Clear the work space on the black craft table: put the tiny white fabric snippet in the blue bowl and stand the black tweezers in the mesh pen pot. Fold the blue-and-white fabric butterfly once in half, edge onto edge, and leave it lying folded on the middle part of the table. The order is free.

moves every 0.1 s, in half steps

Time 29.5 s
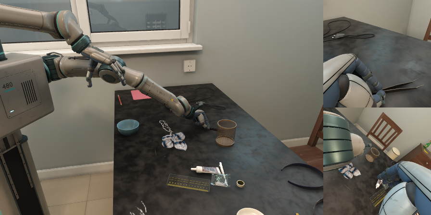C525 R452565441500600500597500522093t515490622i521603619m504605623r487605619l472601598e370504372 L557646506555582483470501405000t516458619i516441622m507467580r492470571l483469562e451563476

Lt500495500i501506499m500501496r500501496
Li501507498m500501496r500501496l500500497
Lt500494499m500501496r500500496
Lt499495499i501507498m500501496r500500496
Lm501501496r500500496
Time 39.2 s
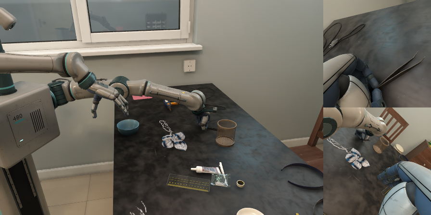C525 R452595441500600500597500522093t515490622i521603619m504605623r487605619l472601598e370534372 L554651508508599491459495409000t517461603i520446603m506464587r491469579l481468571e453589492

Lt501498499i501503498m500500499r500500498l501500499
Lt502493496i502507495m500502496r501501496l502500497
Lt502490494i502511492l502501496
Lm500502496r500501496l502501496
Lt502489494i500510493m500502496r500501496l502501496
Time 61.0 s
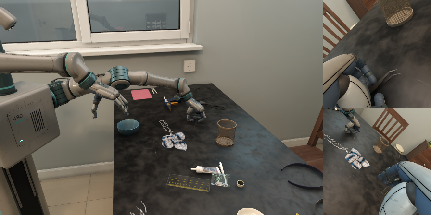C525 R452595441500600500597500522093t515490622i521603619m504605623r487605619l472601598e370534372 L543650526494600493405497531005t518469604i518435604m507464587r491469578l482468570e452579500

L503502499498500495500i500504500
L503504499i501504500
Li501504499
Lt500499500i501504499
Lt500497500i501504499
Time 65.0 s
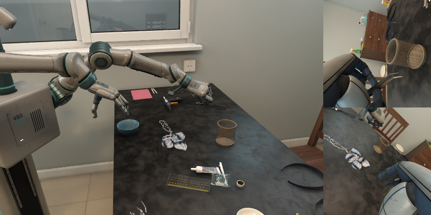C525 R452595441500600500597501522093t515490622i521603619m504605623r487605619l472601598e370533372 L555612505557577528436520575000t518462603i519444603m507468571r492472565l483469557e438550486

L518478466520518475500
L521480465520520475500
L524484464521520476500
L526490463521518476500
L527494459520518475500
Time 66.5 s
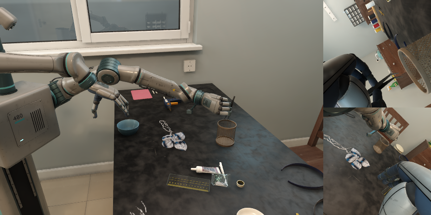C525 R453595441500600500597501522093t515490622i521603619m504605623r487605619l472601598e370533372 L575609477596522519480501598000t518462603i519444603m507468571r492472565l483469557e446566481

hold
hold
L500516500
L500532500
L500540500
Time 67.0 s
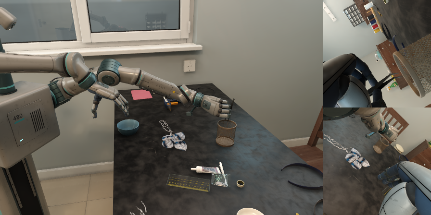C525 R452595441500600500597500522093t515490622i521603619m504605623r487605619l472601598e370533372 L575612477596522519480501598000t518462603i519444603m507468571r492472565l483469557e447568481

L501540498
L501532498
L500526500
L499522502
L497520501
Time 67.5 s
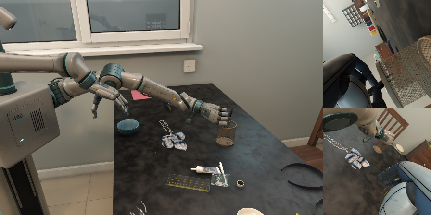C525 R452595441500600500597500522093t515490622i521603619m504605623r487605619l472601598e370533372 L575620477596522519481501598000t518462603i519444603m507468571r492472565l483469557e449572481

L500512500
hold
L500500500
hold
Lt501496498i501504498m500500499
Lt500499499i500501499
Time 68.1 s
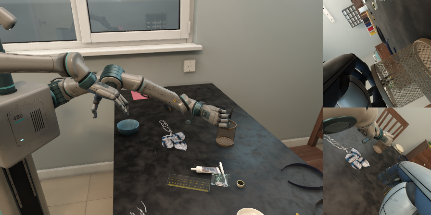C525 R453595441500600500597500522093t515490622i521603619m504605623r487605619l472601598e370533372 L575622477596522519481501598000t518462603i519444603m507468571r492472565l483469557e449573481

Lt500501500i500499500m500500501r500500501
Lt500504500i500497501m500500501r500500501
Lt499506501i499496501r500500499
Lt499510501i498489501m500499503r500500503l499499504
Lt500507502i498491501m500498510r499497507l499500505
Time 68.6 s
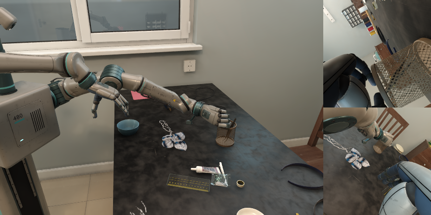C525 R453595441500600500597500522093t515490622i521603619m504605623r487605619l472601598e370533372 L575622477596522519481501598004t517470604i518435605m507467573r492472568l483469559e449573481

Lt500504500i499495501m499497512l499499510
Li500499500r499498507l500499507
Lt500500499m499498507r500499503l500499504
Lm500499503r500499503l500499502
Lm500499503r500499502l500499502
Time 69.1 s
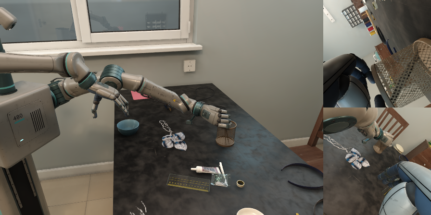C525 R453595441500600500597500522093t515490622i521603619m504605623r487605619l472601598e370533372 L575622477596522519481501598009t517472604i518432605m506464585r491469576l482468567e449573481

Lr500499502l500499502
Ll500500504
L500498500
L500492500l500500501
L500484500l500500501
L500476500
L500474500
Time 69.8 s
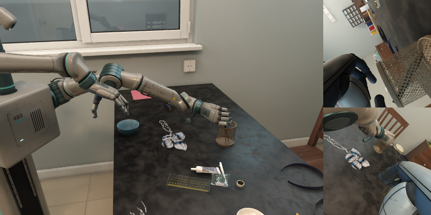C525 R453595441500600500597501522093t515490622i521603619m504605623r487605619l472601598e370533372 L575619477596521519481501598009t517472604i518432605m506464586r491468578l482468570e448571481

L500484500
L500494500
hold
hold
Lt500501501i499499502
Lt501505506i498491509
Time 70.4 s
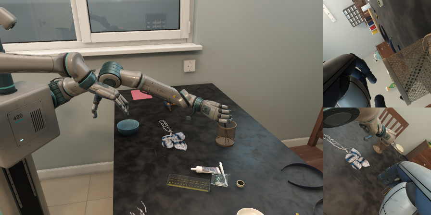C525 R452595441500600500597500522093t515490622i521603619m504605623r487605619l472601598e370533372 L575616477596522519481501598010t517473604i517431606m506464586r491468578l481468570e448570481

Lt502518515i497478514
Lt500529517i498471512
Lt498530512i500476505
Lt497521504
Lt498511500i501493498
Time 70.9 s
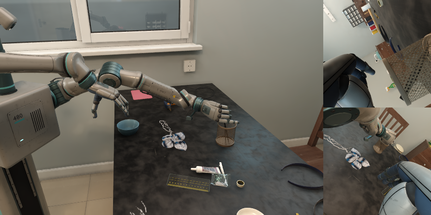C525 R452595441500600500597500522093t515490622i521603619m504605623r487605619l472601598e370533372 L575617477596522519481501598060t516507623i515399619m506464587r491468578l481468570e448570481

Li500497499
Lt499502499
Rt505503501i500503499 Lt499501500
Rt531520502i501512494m500508498r500503499
Rt555550491i503525485m500517495r499511495l498504497
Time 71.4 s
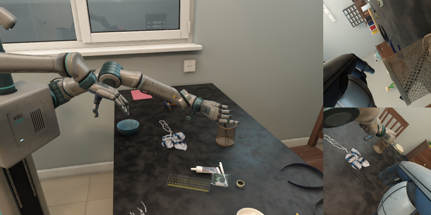C525 R453595441500600500597500522093t533500624i522611616m504609622r487607619l472602598e370533372 L575617477596522519481501598065t515510622i515397619m506464587r491468578l481468570e448570481

Rt554577471i505531477m500535483r497526484l495507495
Rt521588455i504522482m501533480r496528480l491513489
Rt487570460m501521486r496524479l491513487
Rt477540477m500510491
Ri501503496m500507493r499506492l497504495
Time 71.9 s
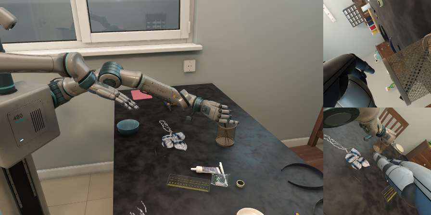C525 R453595441500600500597500522026t561601576i526638596m504646602r483640594l461617584e370533372 L575617477596522519481501598065t515510622i515397619m506464587r491468578l481468570e448570481

Rt492505498r500502498l499503496
Rt497502499 Le501494515
Rt498501499 Le502486537
Rt501500500m500501499 L499498502e501484549
Rm500499500 Le502488554
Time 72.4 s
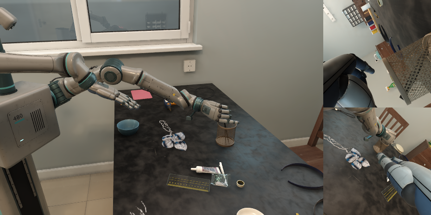C525 R452595441500600500597500522026t556604574i527640592m504650597r483641593l461620581e370534372 L575617477596522519480501598065t515510622i515397619m506464587r491468578l481468570e448568487

Rt499500500m500499500 L500498500e502494554
Rt499500500 L502498501e502500554
Le501504556
Le499508555
Rm500500501 L499500502e500514553
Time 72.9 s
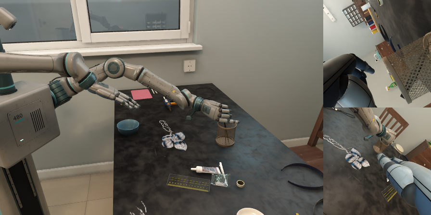C525 R452595441500600500597500522026t555604574i527640592m504649597r483641593l461620581e370533372 L575616477596522519481501598065t515510622i515397619m506464587r491468578l481468570e448568502

Le500518549
Rm500501500 L499500502e500522547
L499500502500500500500e500524542
Le499528540
L500500500e499532538
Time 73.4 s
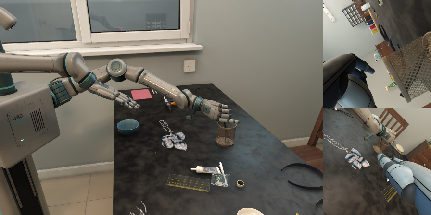C525 R452595441500600500597500522027t556604574i527640592m504650597r483641593l461620581e370534372 L575617477596522519481500598065t515510622i515397619m506464587r491468578l481468570e448574515

Le501534532
Le500536530
Le497534527
L499500502500500500500e498532523
Le500530519
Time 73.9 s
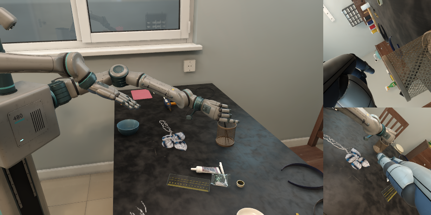C525 R453595441500600500597500522027t556604574i527640592m504650597r483641593l461620581e370534372 L575616477596522519481500598065t515510622i515397619m506464587r491468578l481468570e447583522

Le499524515
L500500500e499518510
Le500510506
Le499504504
Le499502502
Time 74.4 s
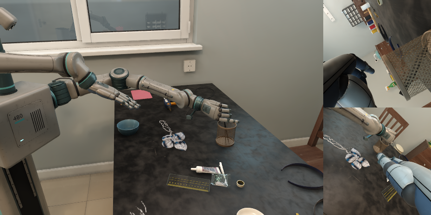C525 R452595441500600500597500522027t556604574i527640592m504650597r483641593l461620581e370534372 L575616477596521519481500598065t515510622i515397619m506464587r491468578l481468570e447588524

Le499500502
L500500500e500500500
L500500500500498500500t500498500i500501500e499498502
R503506491500496500500 L494496494497496503500t500488500i500511503e500464489
R509512474500490500500 L484490492494492506500i500510503e495452496
